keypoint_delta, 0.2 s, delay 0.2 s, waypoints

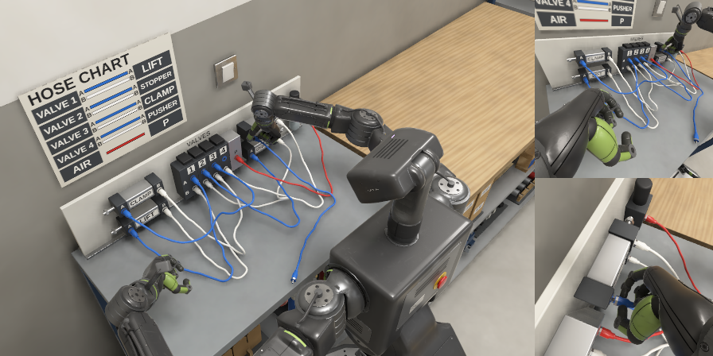R -81 1018 1215, -53 85 0, 68 42 60, 3, tips 18 34 106, 23 57 110, 7 45 63, -10 43 55, -22 42 51. L -230 968 660, 60 74 31, 46 0 -89, 14, tips 17 -26 106, 17 -68 108, 6 -43 74, -10 -40 66, -22 -39 60. Base. Camera 1147, -3 70 72, 100 4 0

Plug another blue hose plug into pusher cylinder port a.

R499497501501501503495498498t502516492i499481487m500500500r500500501l501500500 L500500501502500493498500501t500500500i500500499m500500500l500500500 B500500500
